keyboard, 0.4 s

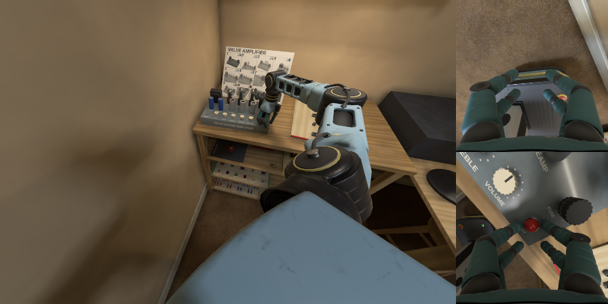R 197 510 628, 1 100 0, 71 -1 71, 30, tips 18 -23 131, 19 23 131, -19 22 131, -19 -22 130. L -216 980 -310, 7 99 -7, -60 10 79, 40, tips 19 28 131, 19 -28 131, -19 -28 131, -19 27 131. Base. Head -47 50. Camera 1399, 0 77 64, 100 0 0

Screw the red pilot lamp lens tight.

R> x11 thumb 0 6 0 index 0 -6 0 middle 0 -6 0 ring 0 6 0 L> x1
